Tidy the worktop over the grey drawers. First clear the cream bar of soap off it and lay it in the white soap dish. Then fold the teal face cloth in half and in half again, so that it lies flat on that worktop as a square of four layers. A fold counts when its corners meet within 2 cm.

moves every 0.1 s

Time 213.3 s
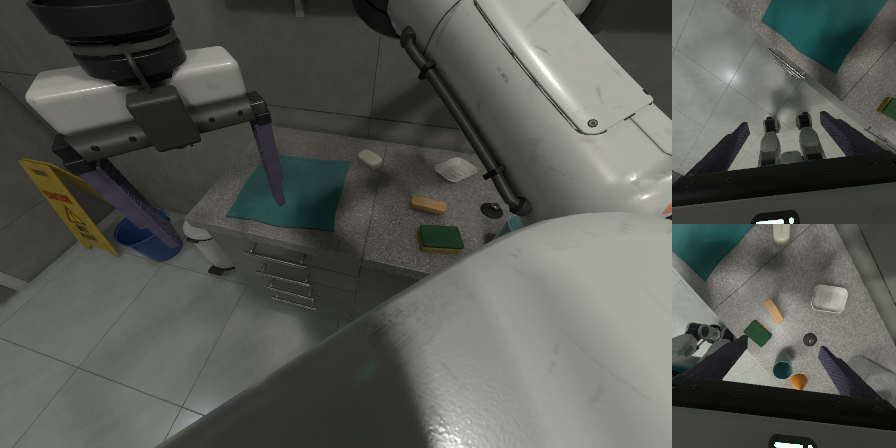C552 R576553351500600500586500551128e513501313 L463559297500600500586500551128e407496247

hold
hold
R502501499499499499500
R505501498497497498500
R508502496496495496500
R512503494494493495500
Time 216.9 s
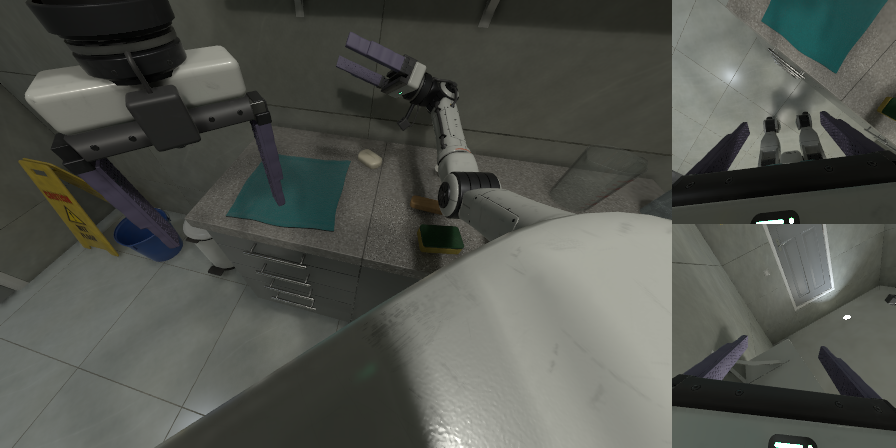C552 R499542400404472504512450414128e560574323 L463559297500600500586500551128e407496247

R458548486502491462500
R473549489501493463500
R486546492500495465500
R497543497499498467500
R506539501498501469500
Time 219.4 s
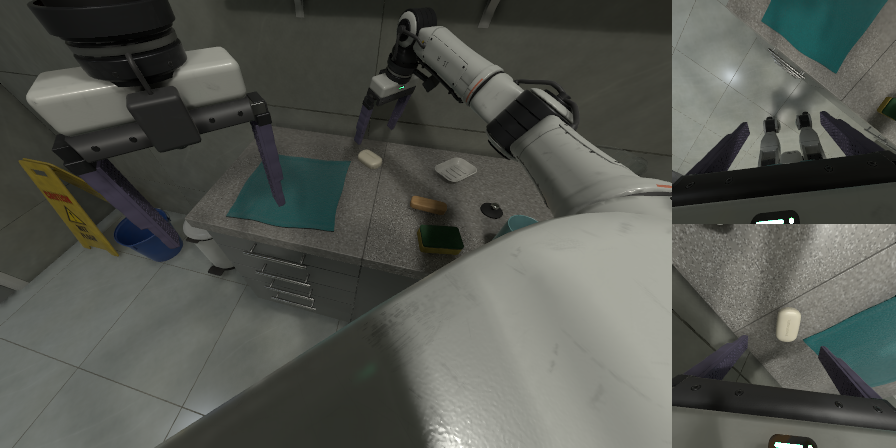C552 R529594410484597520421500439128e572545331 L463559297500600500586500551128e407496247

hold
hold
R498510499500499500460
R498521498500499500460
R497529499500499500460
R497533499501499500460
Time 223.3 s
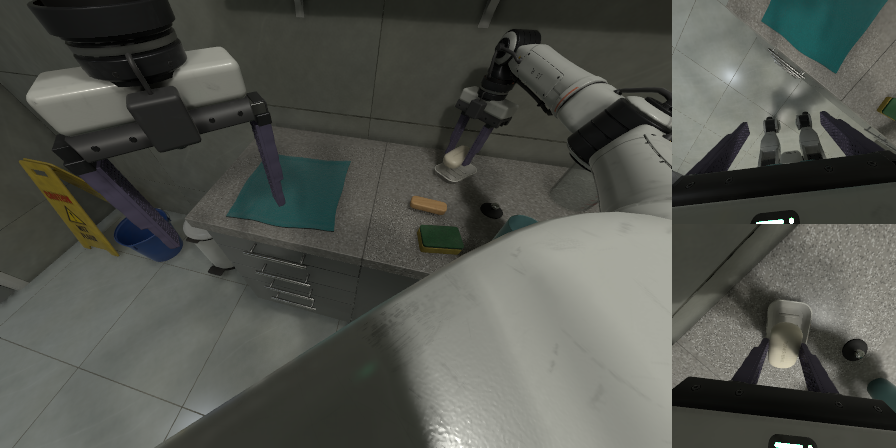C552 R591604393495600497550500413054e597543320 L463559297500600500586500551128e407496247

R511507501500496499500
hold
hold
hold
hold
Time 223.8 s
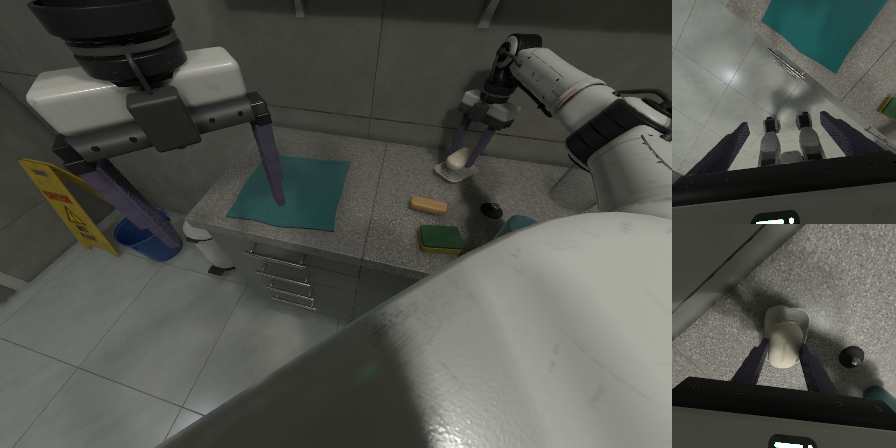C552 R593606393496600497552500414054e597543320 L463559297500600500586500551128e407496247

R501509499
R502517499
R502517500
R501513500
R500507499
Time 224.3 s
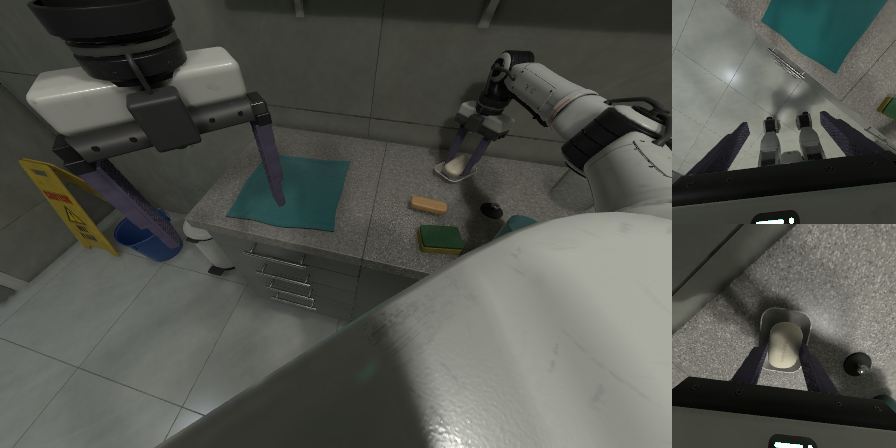C552 R594613393496600497552500414054e597546320 L463559297500600500586500551128e407496247

hold
hold
R500500500500500500513
hold
hold
hold
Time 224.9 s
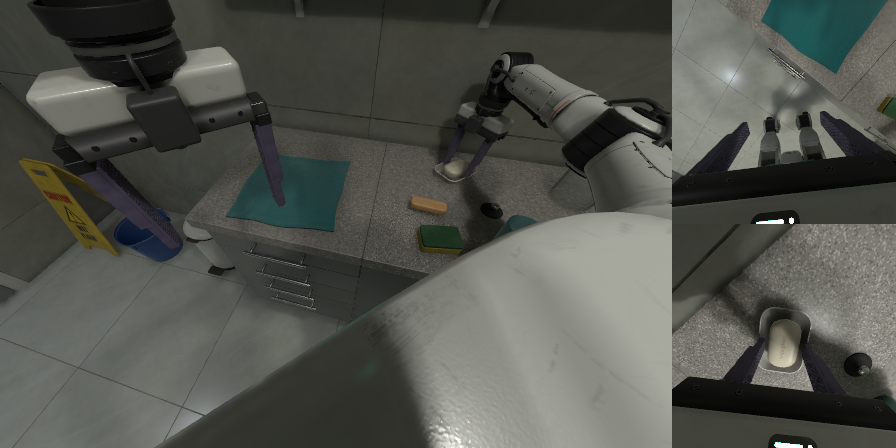C552 R594613393496600497552500414067e597546320 L463559297500600500586500551128e407496247

hold
hold
hold
R499495500 L494506509500500500460
R497490499 L488513519501501500460
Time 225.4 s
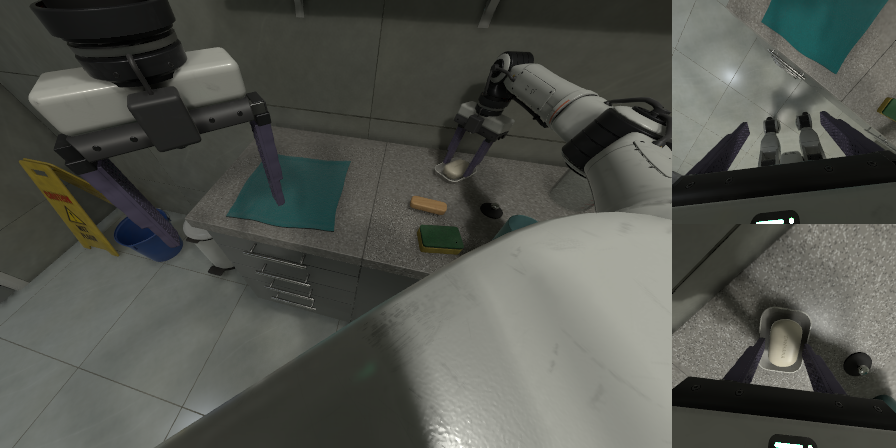C552 R593612393496600497552500414067e597546320 L462560298500600500586500551128e407497247

R491487496 L483519528501502500460
R484485491 L480522533502503500500
R475485487501499500500 L479524537505505499460
R467485483502497500500 L478526538506507499460e496517506
R460487480502494500500 L478525536507508500467
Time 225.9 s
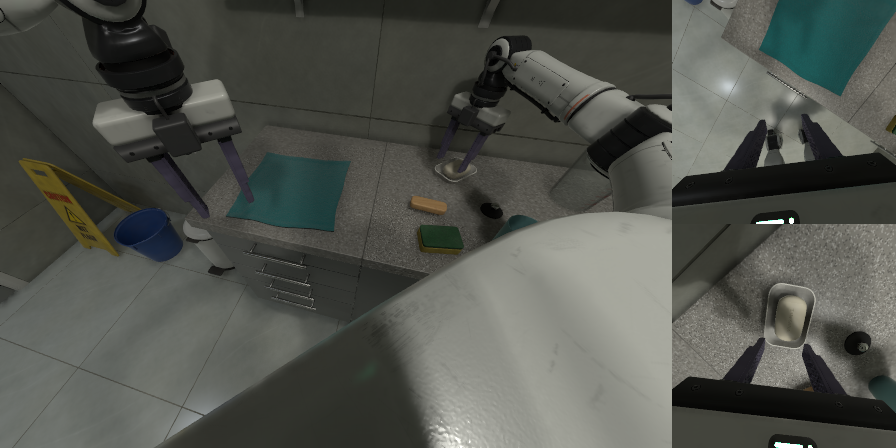C552 R583604387497600499554501416067e604543315 L452573316502600505590496544053e406506252

R456490479503491500500 L481522533508509500500
R455492479504490499500 L483520530508509500500
R455493478504490499500 L485519527508509501500
R454495478504489499500 L487518524508509501500
R454496479505488498500 L488516522508509501500
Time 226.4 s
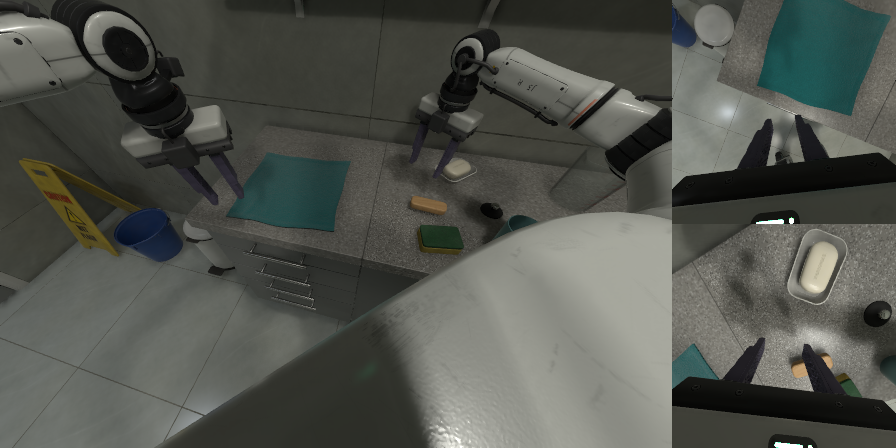C552 R558600375499600507568506427067e606543313 L443584332503598518596492526040e404516255

R454497479505488498500 L488515520508509501500e494509498
R454498479504487498500 L490515518508509501500
R454499479504487497500 L491515517508509501500
R454500479505487497500 L491515517508509501500
R455502479505487497500 L491514516508508502500
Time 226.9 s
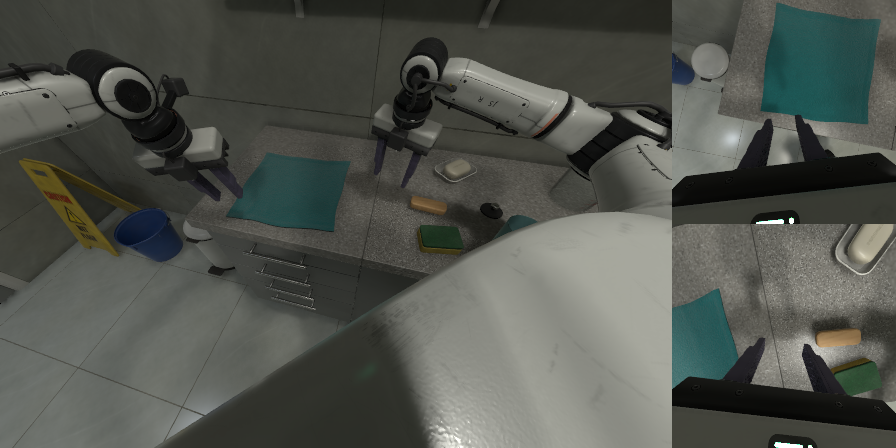C552 R532599363502598517584508447067e598547319 L437593342506595531599491508040e401522254

R455503479505488496500 L493514515508508502500
R455504479505488496500 L493514514507508502500
R455505479505487496500 L492514513507508502500
R455507479505487495500e460507515 L494515512507508503500
R456509479505488495500e459500514 L495516512507507503500
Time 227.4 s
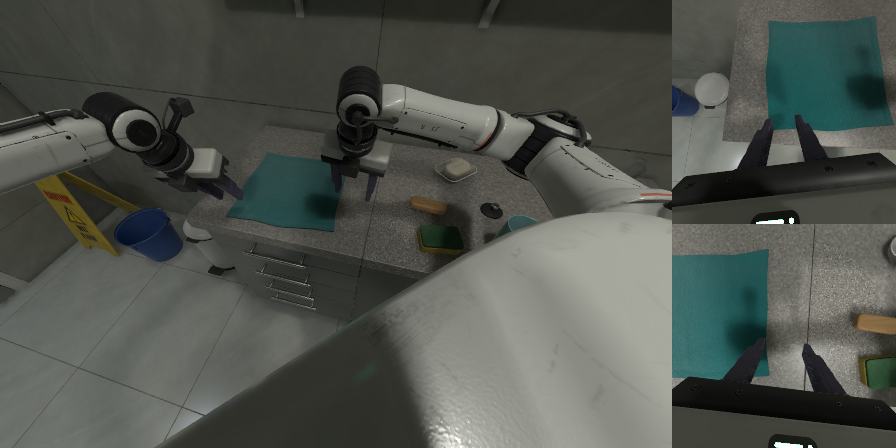C552 R507602352505596528595504470067e578552328 L433601350507590542600496491040e398529253

R461513481504490496500e462500510 L495517510507506502500
R466516484503491497500e467500507 L495517508506505502500
R476517489502494498500e478497505 L497516505503503501500
R487516494 L499514503501501500500
R495510497 L500507502
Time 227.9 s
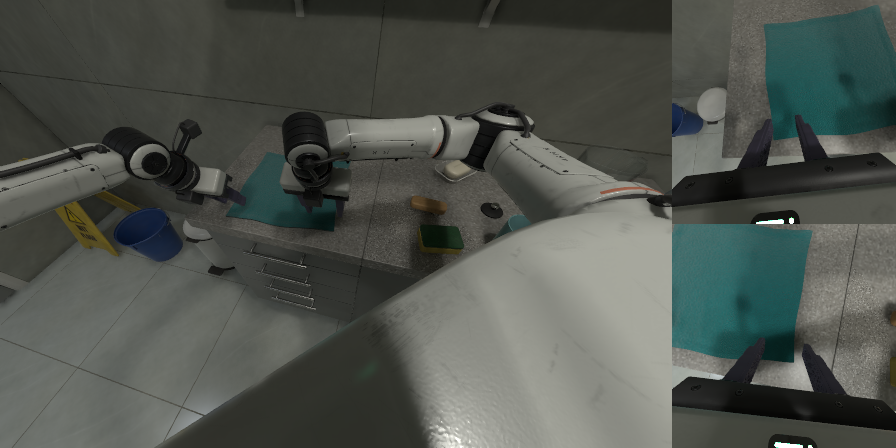C552 R492609344506594534598500483067e562551332 L431609354509587549599500483040e398535253

R499504498 L500502500
hold
hold
R501505500500499500473 L500505500e501499501
R502511500 L500511500
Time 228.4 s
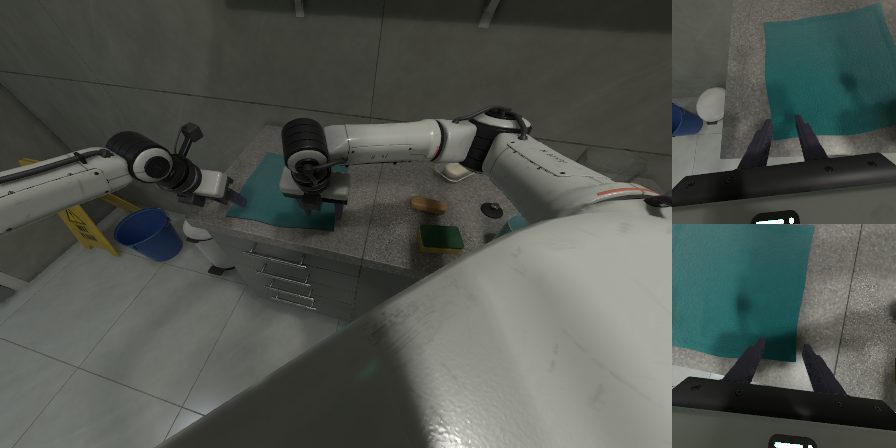C552 R491611344506594534599500483067e562552332 L431611354509587549599500483040e398536253

R502513500 L500513500
R501512501 L500513500
R500511500 L500511500
R501510500 L500509500
R500506500 L500506500
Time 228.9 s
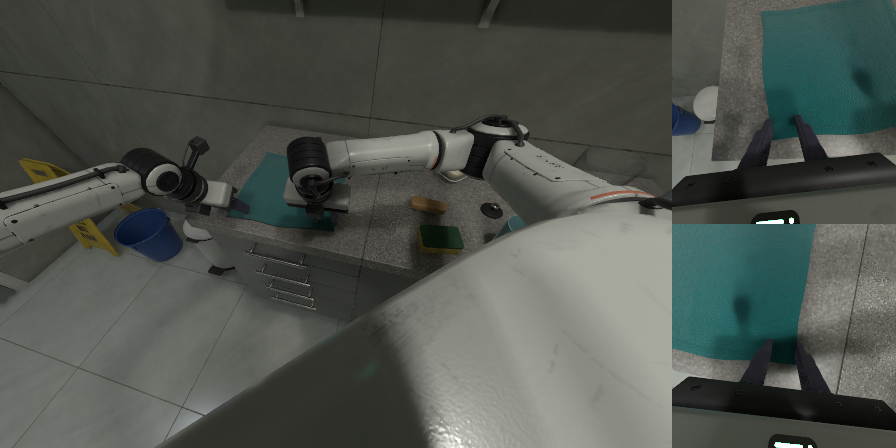C552 R492618344506594534599500483040e563555331 L431617354509587549599500483040e399539253

hold
hold
R497502500499500500490 L503502499500500500490
R494502501499500500490 L507502499500500500490
R491502502500500500490 L509502498500500500490
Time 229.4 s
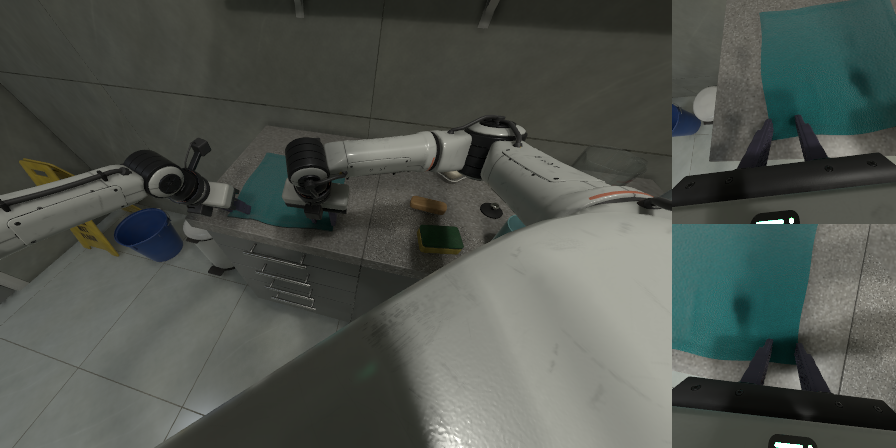C552 R491618344505594534599500483034e561555331 L432618354509586550599500483040e399539254

R491502502500500500490 L509502498
R494502501500500500490 L506502499
R498502500500500500490
R500502500500500500490
R500502500499500500493 L500502499499500500490
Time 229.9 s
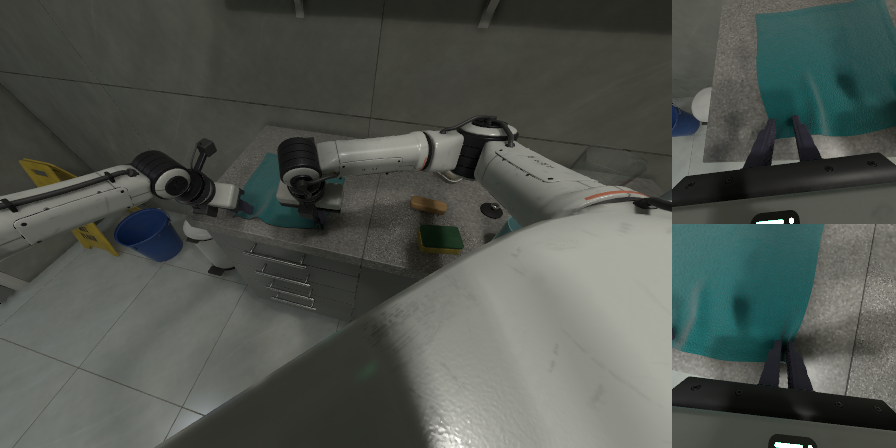C552 R488618345506594534599500483011e559555331 L435617353509586550599500483030e399539254

R500502500499500500494 L500502499499500500490
L500502500499500500490
L500502500500500501490
L499502500500500501492
L499502499499500500494
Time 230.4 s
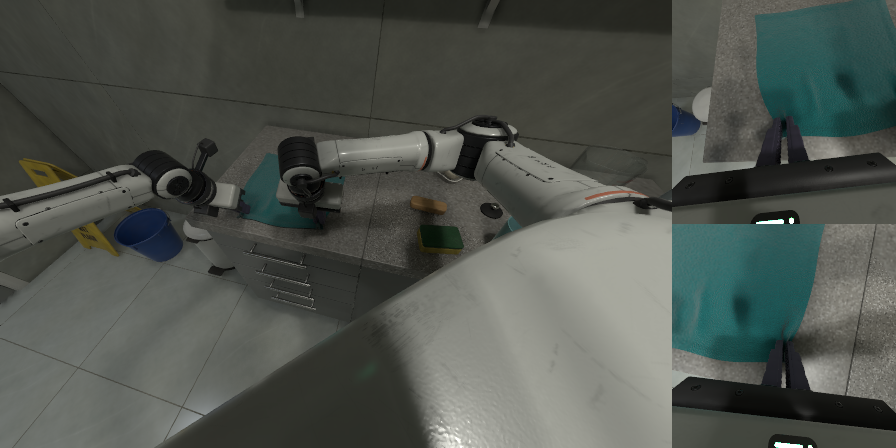C552 R488618345505594534599500483006e559555331 L435617353508586550599500483010e399539254

L499503499499500500495
hold
R501500500 L500500499
R501490499 L500490499
R502477498 L501478498e496485498
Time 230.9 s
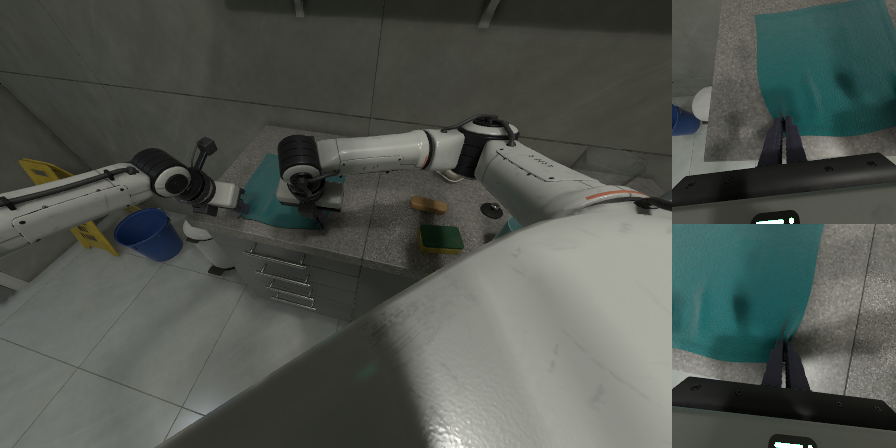C552 R488616344505594533599500483006e559554331 L435616353508587549599500483007e399538254

R503465494 L503464494e495476495
R505458490e501471506 L505457490e492475493
R508454485e503455506 L508454485e492473490
R510452482e504449503 L509453481e492471488
R512453479e505450500 L511453479e493473487
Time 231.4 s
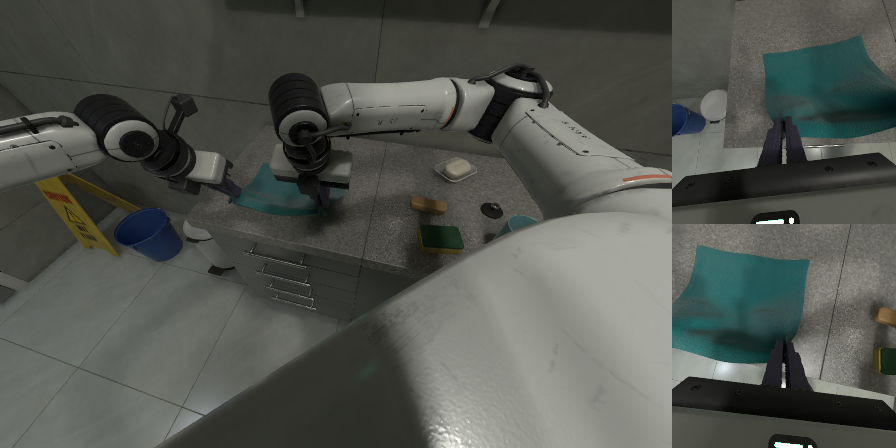C552 R492593338505594534599501483006e561536334 L438593346508587549599501483007e395523249

R512454477e506449496 L512454478e495474487
R513454477e507448492 L513454477e497475487
R513453478e509448487 L513453478e498475487
R511452480e509448483 L511452481500500499500e500475487
R510452484e510452480 L510452484501500499500e501477488
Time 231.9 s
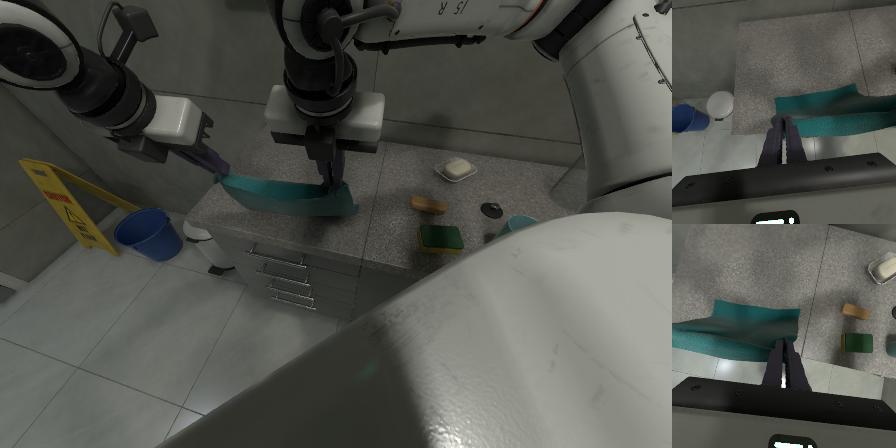C552 R498567326505594534599501483006e566508328 L445566335508586550599500484007e393509241

R507453494e509464482 L507453493504500499500e501481490
R505459506e509473484 L506459506508500499500e502487493
R506482525e512491492 L506482526510500498500e505499505
R507506542e514510502 L507505542510500498500
R508522549 L508521548508500499500
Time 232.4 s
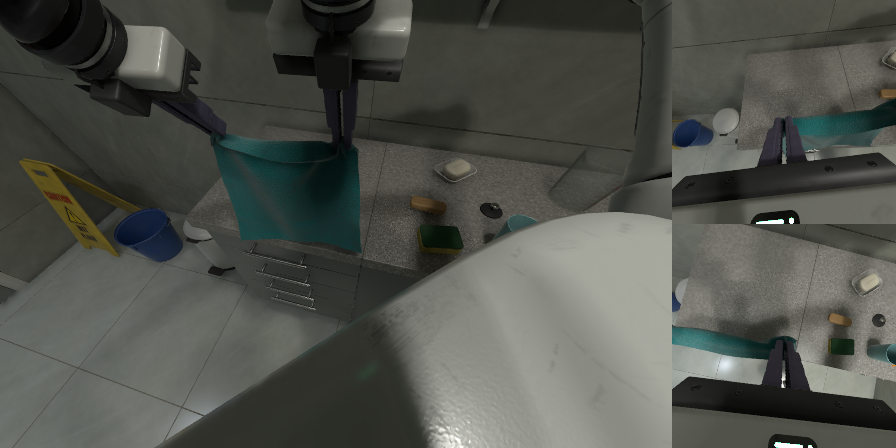C552 R502553334505594533599500483006e572499323 L449552343510578562599500484007e396505242

R508527547 L508527546507500499500
R507530543 L507530543506500499500
R506532541 L506533541505500499500
R506535540 L507536540504500500500
R506538538 L506538538503500500500e523524523
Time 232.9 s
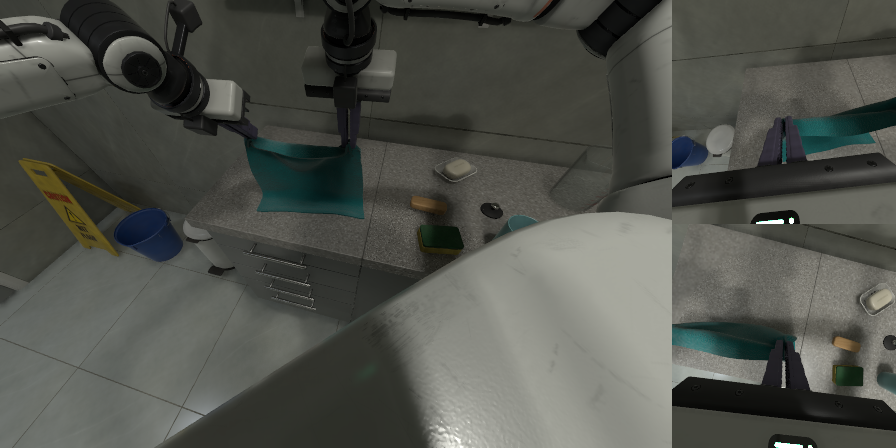C552 R506570358506594533599500483006e577510326 L453569366512572568599500483007e405518256

R506539536 L506539536
R506540535 L505541534502500500500
R505543530 L505544530
R503545522 L503545522500499500500
R499541502 L500542503496499501500
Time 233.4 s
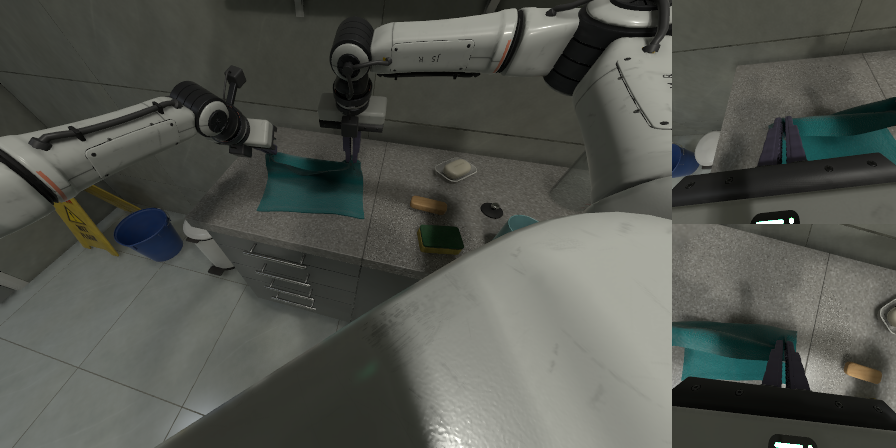C552 R509593375506594533599500483006e576521329 L456592383512572569599499484007e420535267

R496534483 L497537485491500502500e504509501
R494524474 L495526476487500503500
R495517473 L496517474485500503500
R496510474 L497511475488500502500
R496506476 L496507477493500501500
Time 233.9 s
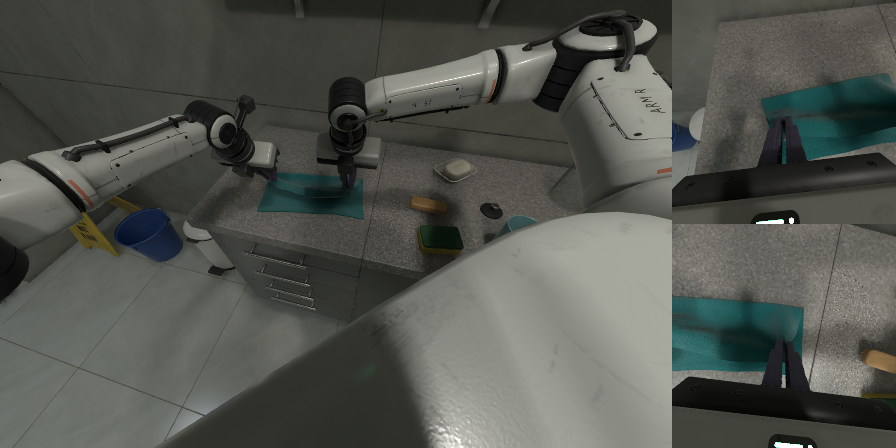C552 R507606363506594534599500483006e576525330 L454605371509585552599500483007e421537267

R497503485 L496504486
hold
L501501500499500500500
hold
hold
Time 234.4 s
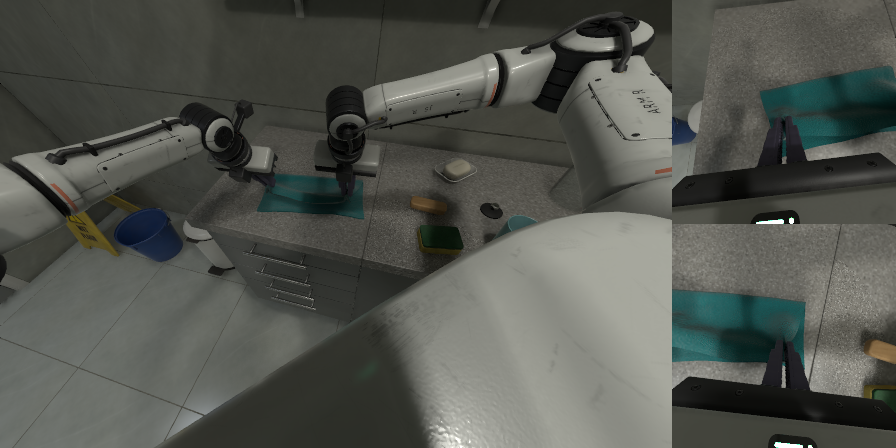C552 R506606359506594534599500483006e576526330 L453606368508587549599500484007e418536266

R502504495500497500500 L502503490500497500500
R504508490500494500500 L503507481500495500500
R505509489500495500500 L503509481500496500500
R504509491 L503510485499497500500
R502506495500499500500 L502506492
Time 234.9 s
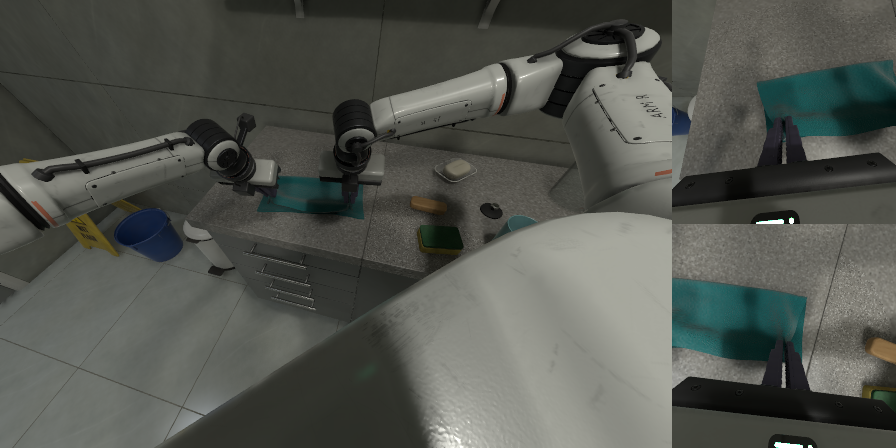C552 R508610355503594534599500490006e578527330 L455610360505587550599500490007e413535264

R501502498
hold
hold
hold
R500500500500500500540 L500501500500500500540
R500500500500500500540 L500501500501500500540
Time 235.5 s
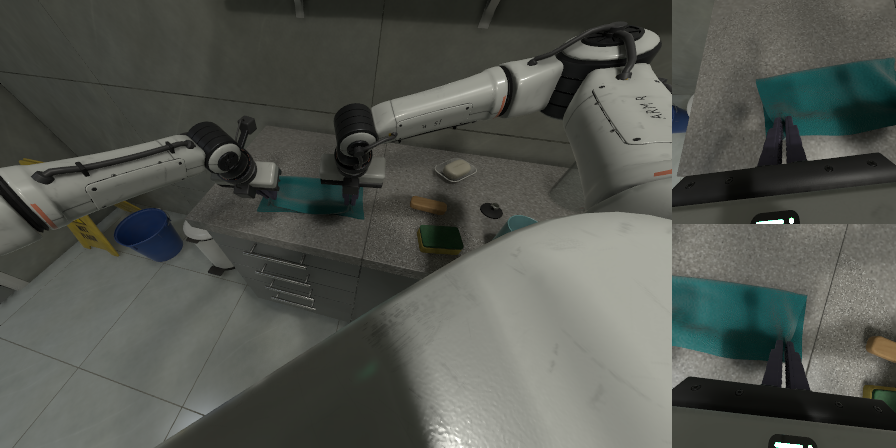C552 R508611355503594534599500490006e579527329 L455610360505587549599500490007e413535264

R500500500500500500540 L500500500500500500540
R500500500500500500540 L500500500500500500540
L500500500500500500540
L499500499500500500525
Le502495500
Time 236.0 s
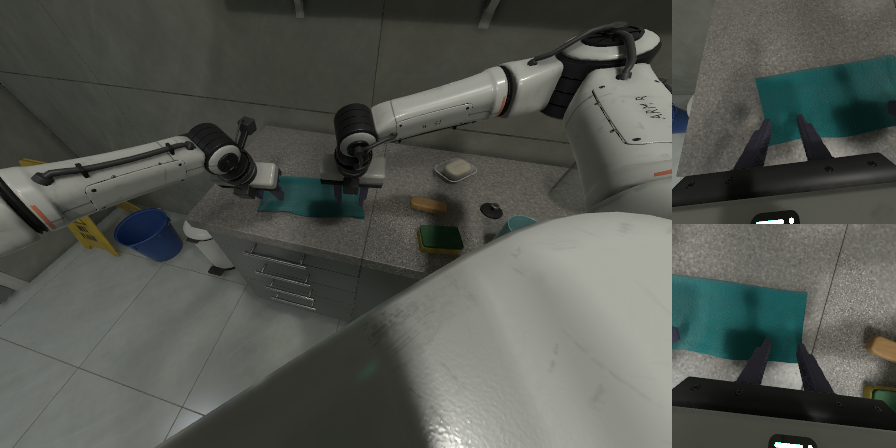C552 R508611355503594534599500490047e579527329 L454610360505587550599500490047e413535263

hold
L501500501
hold
hold
hold
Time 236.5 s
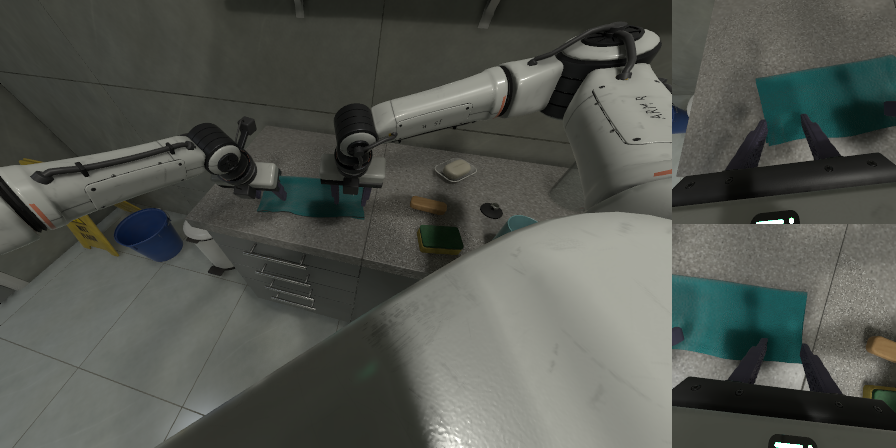C552 R508611355503594534599500490060e579527329 L455610360505587550599500490060e413535263

R493490502500500500484 L496488497
R483480505 L491477494
R470478509 L483474490
R459482514 L477477486e479482485
R452487516e451493507 L473480483
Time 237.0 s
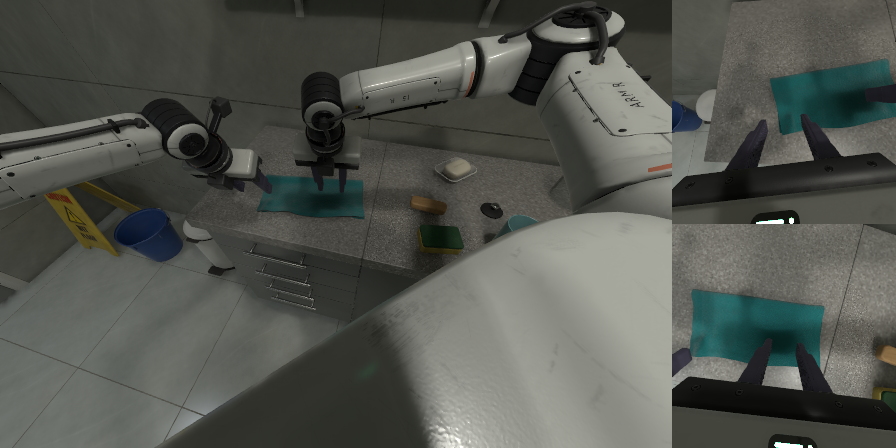C552 R493601360504594534599500490044e567524332 L446598355505586550599500490060e406527258

R449491516e449494504 L472483482
R448494517 L471485481
R448498518 L470487481
R448500519 L469489481
R449504518 L468490480
